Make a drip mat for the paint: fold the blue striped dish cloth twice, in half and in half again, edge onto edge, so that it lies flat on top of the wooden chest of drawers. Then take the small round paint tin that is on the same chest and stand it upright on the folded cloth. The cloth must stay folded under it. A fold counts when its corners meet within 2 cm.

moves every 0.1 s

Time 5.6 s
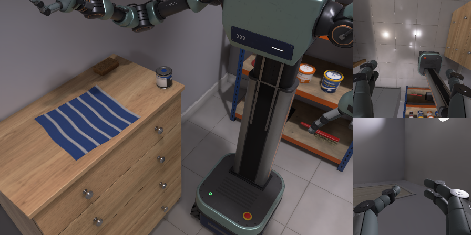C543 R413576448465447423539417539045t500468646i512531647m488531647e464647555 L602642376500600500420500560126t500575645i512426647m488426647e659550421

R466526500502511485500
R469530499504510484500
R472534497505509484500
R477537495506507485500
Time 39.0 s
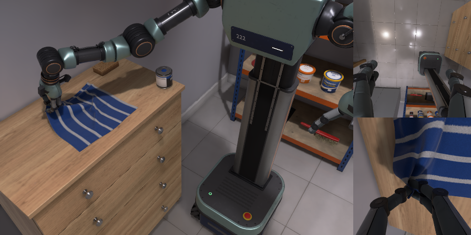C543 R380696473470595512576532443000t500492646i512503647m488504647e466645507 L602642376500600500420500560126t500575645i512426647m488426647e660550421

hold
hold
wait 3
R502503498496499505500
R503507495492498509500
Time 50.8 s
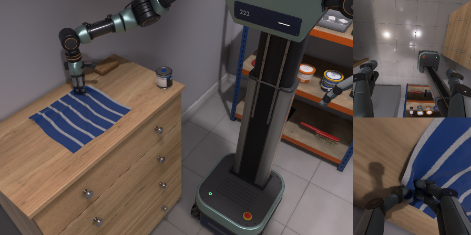C543 R397709518500600500505500400008t500487645i512514646m488510647e470636548 L602619376500600500420500560126t500575645i512426647m488426647e659527421

R502503499t500504500i500496500m500495500
Ri500496500m500495500
Rt500503501i500496500m500495500
Rt500503501i500496500m500495500
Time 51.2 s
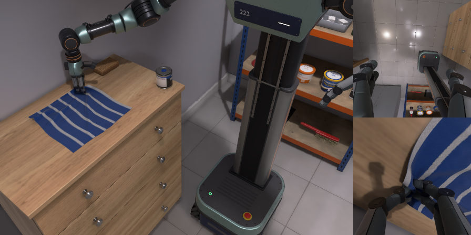C543 R397709518500600500505500400000t500491645i512509646m488506647e470636548 L602619376500600500420500560126t500575645i512426647m488426647e659527421

Rt500504500i500496500m500495500
R501503500t500499500i500496500m500494499
Rt500499500i500495500m500498499
Ri500495500
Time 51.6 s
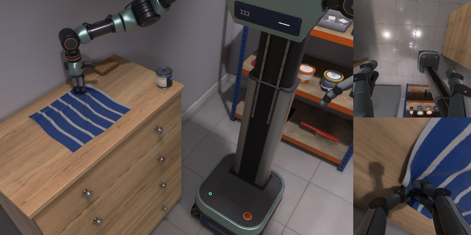C543 R397709518500600500505500400000t500490646i512505647m488504647e470636547 L602619376500600500420500560126t500575645i512426647m488426647e659527421

Ri500495500
Rt500504498i500497498m500495498
Rt500512495i500492496m500489496
Rt500518491i500487493m500484493
Rt500519490i500486493m500484492
hold
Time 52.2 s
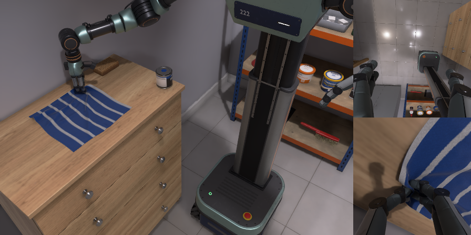C543 R397709518500600499505499400000t500491645i512503646m488503647e470636547 L602619376500600500420500560126t500575645i512426647m488426647e659527421

hold
R501496493495499503500
R501490485489498506500
R501483479486496508500
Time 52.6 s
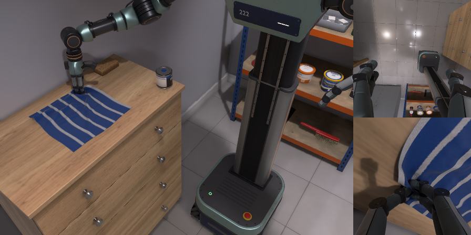C543 R397707513494599489507490401000t500491645i512503646m488503647e471637552 L601619376500600500420500560126t500575645i512426647m488426647e659527421

R502479474485495510500
R504479469487494511500
R506481466490494511500
R508485463493493509500
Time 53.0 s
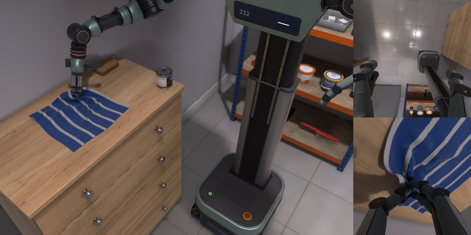C543 R399698499481594471519475405000t500491645i512503646m488503647e474635562 L602619377500600500420500560126t500575645i512426647m488426647e659527421

R510489463497492507500
R512494462502491506500
R515497462506490508500
R517500466509490509500
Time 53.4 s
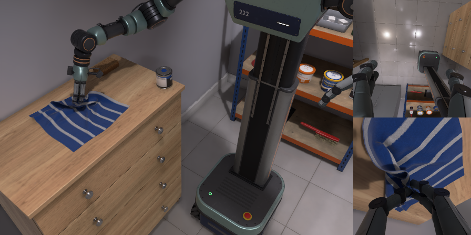C543 R404697482475593473535482408000t500491645i512503646m488503647e477642554 L601619376500600500420500560126t500575645i512426647m488426647e659527421

R518502468511491511500
R517503472513492511500
R515504475514492511500
R513505478514492510500
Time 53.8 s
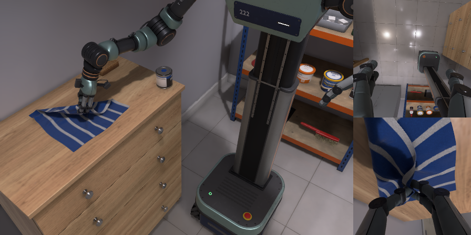C543 R411698470462592486548506412000t500491645i512503646m488503647e485652539 L602619376500600500420500560126t500575645i512426647m488426647e659527421

R513505479514493510500
R513505481515494510500
R512505482516494510500
R512505483516494509500
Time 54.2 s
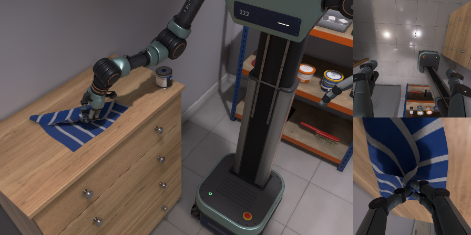C543 R415701462450587502553533422000t500491645i512503646m488503647e495658523 L602619376500600500420500560126t500575645i512426647m488426647e659527421

R512505483516494508500
R511505484517494508500
R510504485516495508500
R509504487514496506500
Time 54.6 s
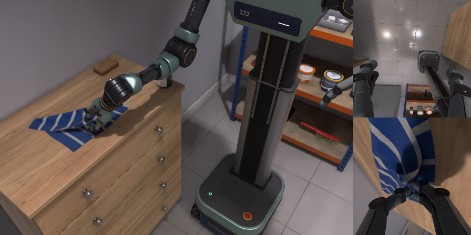C543 R420703455440578517554556437000t500491645i512503646m488503647e504659509 L602619376500600500420500560126t500575645i512426647m488426647e659527421

R506502491511497505500
R503501496506498503500
hold
R501499502500500500500
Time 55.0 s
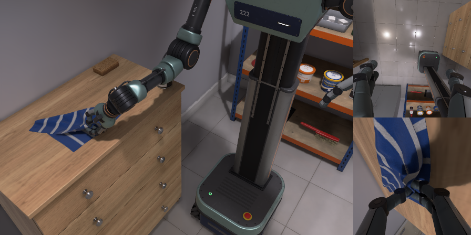C543 R421704453437574522554563443000t500491645i512503646m488503647e507658503 L602619376500600500420500560126t500575645i512426647m488426647e659527421

hold
hold
hold
R506496500503498504500
R512493500507495508500
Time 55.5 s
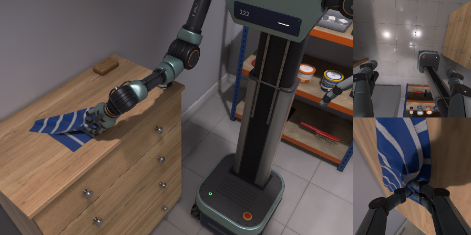C543 R422703453435572523553565445000t500491645i512503646m488503647e509658503 L602619376500600500420500560126t500575645i512426647m488426647e659527421

R515491501509494509500
R516491501509493510500
R516491503508492512500
R515492506506491512500
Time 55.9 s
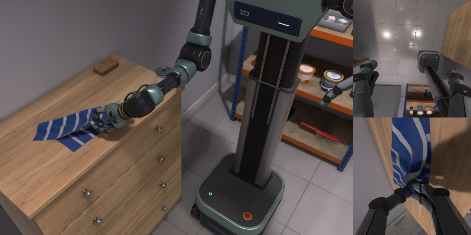C543 R429699453422558523547579460000t500491645i512503646m488503647e520662505 L602619376500600500420500560126t500575645i512426647m488426647e659527421

R512493509503489511500
R511495511501488511500
R509495512499487510500
R508496512498487509500
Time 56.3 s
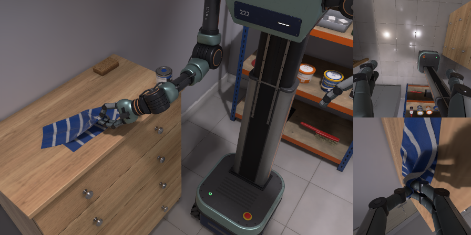C543 R433697457411545509540586469000t500491645i512503646m488503646e532667516 L602619376500600500420500560126t500575645i512426647m488426647e659527421

R506497511498489509500
R505497508499492507500
R503498505500495504500
hold
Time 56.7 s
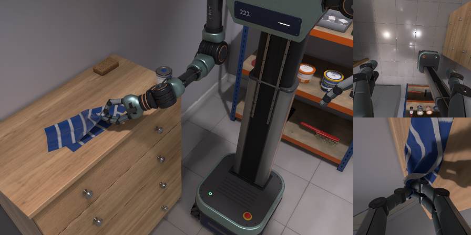C543 R435695460407536497536589472000t500491645i512503646m488503646e537668525 L602619376500600500420500560126t500575645i512426647m488426647e659527421

hold
hold
hold
hold
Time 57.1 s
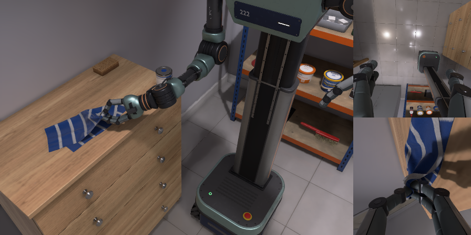C543 R435695459407536497535589472000t500491645i512503646m488503646e537668525 L602619376500600500420500560126t500575645i512426647m488426647e659527421

R499499502
R499500503
R499500502
hold
hold
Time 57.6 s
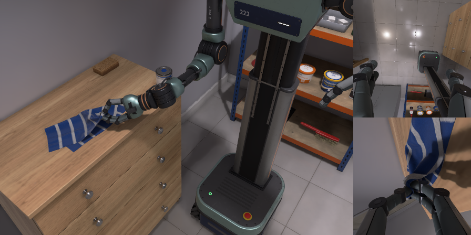C543 R435696460407536497535589472000t500491645i512503646m488503646e537668525 L602619376500600500420500560126t500575645i512426647m488426647e659527421

hold
hold
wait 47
R494498502505502500500
R487497503511505501500
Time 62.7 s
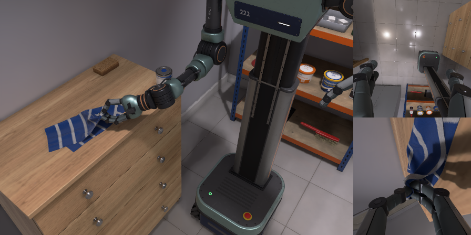C543 R433695460407536501535591476000t500491645i512503646m488503646e536668524 L602619376500600500420500560126t500575645i512426647m488426647e659527421

R484497502515506501500
R484498502516507501500
R484498502516508501500
R485497502516507502500
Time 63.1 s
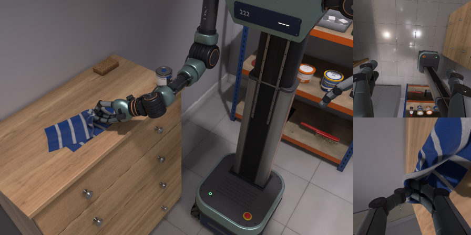C543 R426694461407531519531595495000t500491645i512503646m488503646e527666515 L602619376500600500420500560126t500575645i512426647m488426647e659527421

R483495503516505502500
R483495504516502502500
R492494504511495503500
R503494503506488503500
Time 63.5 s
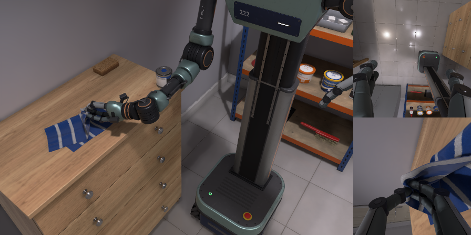C543 R421692462405523522526595515000t500491645i512503646m488503646e521664511 L602619376500600500420500560126t500575645i512426647m488426647e659527421

R510495503501484502500
R511496503497483502500
R509498502495482502500
R507499502494482502500
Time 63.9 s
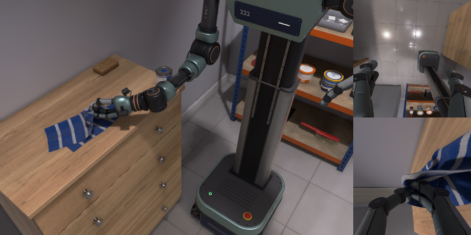C543 R425691462402520496519597517000t500491645i512503646m488503646e529668525 L602619377500600500420500560126t500575645i512426647m488426647e659527421

R507499502494483501500
R507499503495483501500
R507498503495483501500
R507498503494483501500
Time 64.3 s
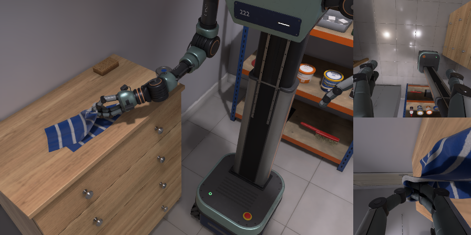C543 R428691462406518470515598513000t500491645i512503646m488503646e530669540 L602619376500600500420500560126t500575645i512426647m488426647e659527421

R507498503494483502500
R507498503495483502500
R508498503496483502500
R509498503498483503500
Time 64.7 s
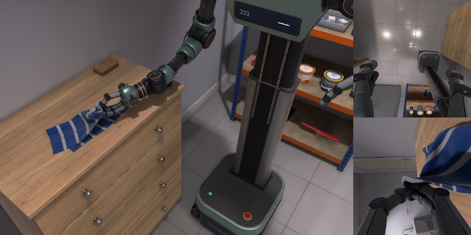C543 R432690462417513446509599510000t500491645i512503646m488503646e527666554 L602619376500600500420500560126t500575645i512426647m488426647e659527421

R510496507503487505500
R510494510508492507500
R505493511512499508500
R499494510513506508500
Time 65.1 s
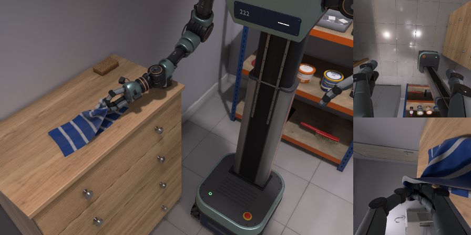C543 R434688466420512441498597523000t500491645i512503646m488503646e525663563 L602619377500600500420500560126t500575645i512426647m488426647e659527421

R496495509513509508500
R495497507513510507500
R494497507513510507500
R494496507513510507500
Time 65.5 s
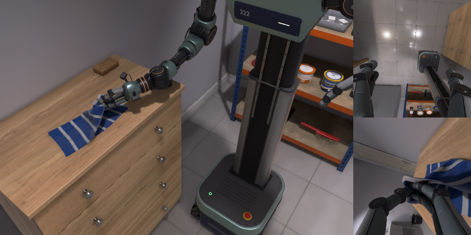C543 R432687469411513456492590543000t500491645i512503646m488503646e529665559 L602619376500600500420500560126t500575645i512426647m488426647e659527421

R495497507511509506500
R496498506509507505500
R498498504505504503500
hold
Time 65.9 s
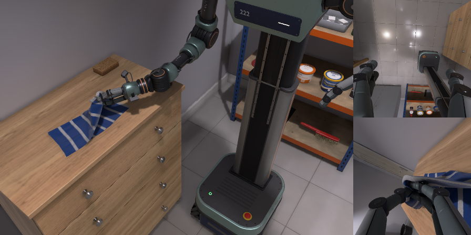C543 R430686471407511465490584553000t500491645i512503646m488503646e530666555 L602619376500600500420500560126t500575645i512426647m488426647e659527421

hold
hold
hold
hold
